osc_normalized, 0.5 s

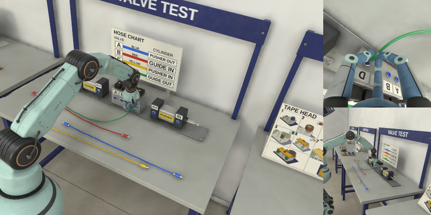R 645 -61 71, 20 6 -98, -23 97 1, 8, tips 0 -16 149, 7 7 146, -7 7 146. Base. Camera -435 -690 1032, 74 30 -60, 45 -89 11

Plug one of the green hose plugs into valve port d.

[0.014, 0.002, -0.001, 0.000, 0.000, 0.000, 0.91, 0.000, 0.000, 0.000, 0.000, 0.000, 0.000, 0.000, 0.000, 0.000, 0.000, 0.000, 0.000]
